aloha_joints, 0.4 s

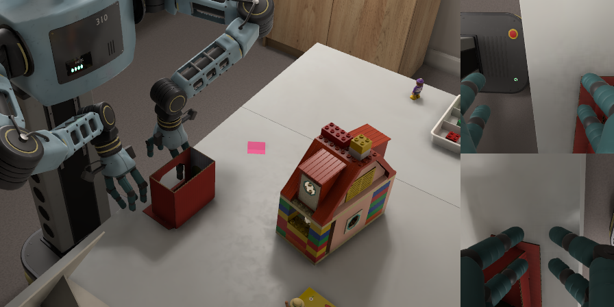R joints 87 28 -124 138 -145 84 122, 325 -84 39, 47 -1 -88, -88 0 -47, 23, tips 19 -20 132, 19 19 132, -19 19 131, -19 -18 131. L joints 88 32 -115 127 -105 72 98, 287 81 34, -6 3 -100, 100 0 -6, 93, tips 19 51 133, 19 -58 131, -19 -58 131, -19 52 133. Torso joints 637. Base. Camera 1145 -694 1111, -48 56 -67, 75 67 3
[1.529, 0.555, -2.004, 2.225, -1.826, 1.263, 1.712, 0.83, 0.019, 0.051, 0.133, 0.019, -0.058, 0.131, -0.019, -0.058, 0.131, -0.019, 0.052, 0.133, 1.510, 0.487, -2.162, 2.408, -2.525, 1.470, 2.136, 0.21, 0.019, -0.020, 0.132, 0.019, 0.019, 0.132, -0.019, 0.019, 0.131, -0.019, -0.018, 0.131, 0.637, 0.000, 0.000, 0.000]

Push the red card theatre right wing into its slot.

[1.664, 0.733, -2.028, 2.318, -1.656, 1.436, 1.563, 0.89, 0.019, 0.057, 0.131, 0.019, -0.058, 0.131, -0.019, -0.058, 0.131, -0.019, 0.057, 0.131, 1.711, 0.875, -2.154, 2.383, -2.070, 1.189, 1.618, 0.26, 0.019, -0.022, 0.132, 0.019, 0.023, 0.131, -0.019, 0.023, 0.131, -0.019, -0.023, 0.132, 0.637, 0.000, 0.000, 0.000]
